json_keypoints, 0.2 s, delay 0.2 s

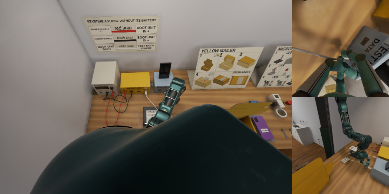R 277 -445 42, 38 -32 -87, 67 -55 50, 17, tips 0 29 106, 9 5 153, -9 5 153. Base. Head -42 62. Camera 78 -43 813, 35 -31 -88, -67 -74 0
{"arm": {"points": [230.8, -406.4, 146.0, 264.4, -435.2, 32.9, 289.1, -455.5, 51.4], "thumb": [0.0, 29.1, 106.4], "index": [9.2, 5.3, 152.8], "middle": [-9.1, 5.3, 152.9]}, "base": [0.0, 0.0, 0.000], "head": [-0.732, 1.081]}

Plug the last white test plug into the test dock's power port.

{"arm": {"points": [235.8, -409.4, 147.0, 274.4, -442.3, 37.7, 288.9, -454.3, 48.6], "thumb": [0.0, 29.2, 105.4], "index": [5.3, 3.3, 150.8], "middle": [-5.6, 3.3, 150.8]}, "head": [-0.729, 1.081]}
